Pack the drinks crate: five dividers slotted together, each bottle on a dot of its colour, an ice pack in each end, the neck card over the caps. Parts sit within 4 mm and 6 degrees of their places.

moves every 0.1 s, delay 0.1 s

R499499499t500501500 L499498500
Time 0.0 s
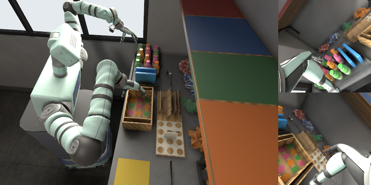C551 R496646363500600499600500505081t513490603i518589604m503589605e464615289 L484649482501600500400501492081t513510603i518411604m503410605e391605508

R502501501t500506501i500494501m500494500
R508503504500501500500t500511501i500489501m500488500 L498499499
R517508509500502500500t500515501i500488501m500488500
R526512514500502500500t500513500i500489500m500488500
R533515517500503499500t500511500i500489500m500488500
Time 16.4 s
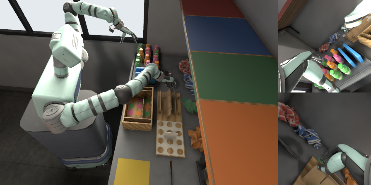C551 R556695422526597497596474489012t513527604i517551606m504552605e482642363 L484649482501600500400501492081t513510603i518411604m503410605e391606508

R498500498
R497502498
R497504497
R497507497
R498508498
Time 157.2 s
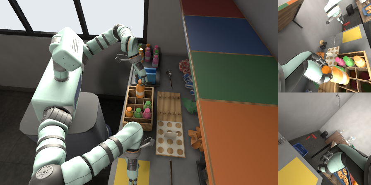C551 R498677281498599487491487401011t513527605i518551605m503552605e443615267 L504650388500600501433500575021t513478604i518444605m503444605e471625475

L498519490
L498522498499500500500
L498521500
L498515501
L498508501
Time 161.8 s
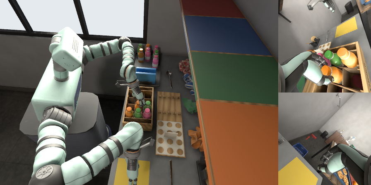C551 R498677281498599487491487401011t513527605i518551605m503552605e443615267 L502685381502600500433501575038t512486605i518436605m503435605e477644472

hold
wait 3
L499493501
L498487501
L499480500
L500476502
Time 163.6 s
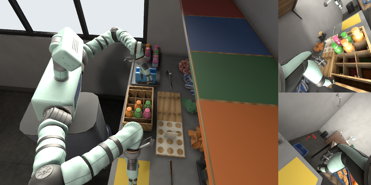C551 R498677281498599487491487401011t513527605i518551605m503552605e443615267 L513672418502600499434502575042t512488604i518433605m503433605e460641498

L513499551
L514499550
L515499550
L515499551
L515498551
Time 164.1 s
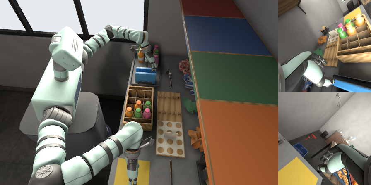C551 R498677281499599487491487401011t513527605i518551605m503552605e443615267 L522673449502600499434502575042t512488604i518433605m503433605e447643508

L515498551
L514498551
L513497551
L513498551501500500500
L513500548
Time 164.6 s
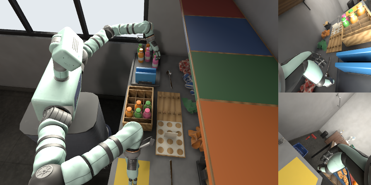C551 R498677281499599487491487401011t513527605i518551605m503552605e443615267 L529672475501600499434502575042t512488604i518433605m503433605e446645509

L511505536501500500500
L508511522
L504516510501500500500
L500520502
L499518499
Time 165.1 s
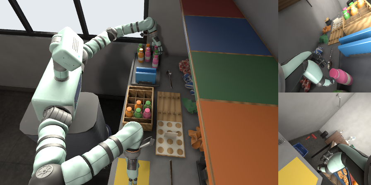C551 R498677281498599487491487401011t513527605i518551605m503552605e443615267 L535679493501600499434501575042t512488604i518433605m503433605e450649506

L499514499
L499509499
L498506499
hold
hold
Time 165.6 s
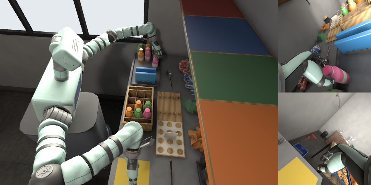C551 R498677282498599487491487401011t513527605i518551605m503552605e443615267 L535685493501600499434501575042t512488604i518433605m503433605e450651507

hold
hold
hold
L499498498
hold
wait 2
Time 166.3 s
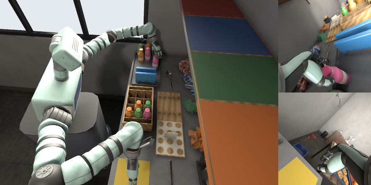C551 R498677281498599487491486401011t513527605i518551605m503552605e443615267 L535685492501600499434501575042t512488604i518433605m503433605e450651507

Lt501494500i500505500m501505500
hold
Li500505500m500505500
Lt500495500i500505500m500505500
Lt500496500i500505500m500505500
Lt500496500i500505500m500505500
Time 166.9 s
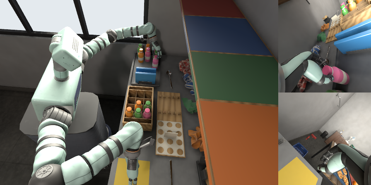C551 R498677281498599487491486401011t513527605i518551605m503552605e443615267 L535685492501600499434501575028t513481605i518441605m504441605e450651507

Lt500496500i500506500m500505500
Lt499500500i500501500m500505500
Lt500495499i499503499m500501499
Lt501487497i499507498m500502499
Lt502480494i499511496m500504497
Lt502481494i500512496m500506498
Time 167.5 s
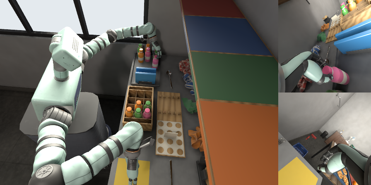C551 R498677281498599487491487401011t513527605i518551605m503552605e443615267 L535685492501600499434501575023t513479604i518443605m503443605e450651507

Lt501481494i500513496m500508497
L498497500t501488497i500509498m500506499
L498494500
L498487499
L499478499
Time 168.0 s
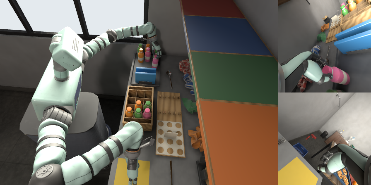C551 R498677282498599487491486401011t513527605i518551605m503552605e443615267 L535684493501600499434501575022t513478604i518444605m503443606e450651507

L499469500
L499462500t500485496i499510497m501506498e508482493
L499458499t501483495i499511497m501507497
L498457498t501481494i499512496
L497459497
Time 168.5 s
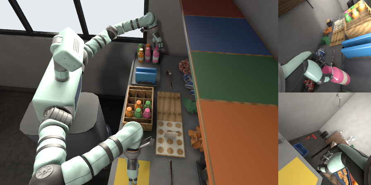C551 R498677282499599487491486401011t513527605i518551605m503552605e443616267 L535666492501600499434501575022t513478604i518445605m503444605e452643505

L497461496
L494468488
L488480475
L484489465
L482495459
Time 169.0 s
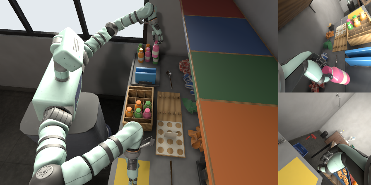C551 R498677281498599487491486401011t513527605i518551605m503552605e443616267 L531650485501600500434501575021t513478604i518445605m503444605e453636503

L481499455
L480499453e493497504
L480499453
L478498452
L478498453
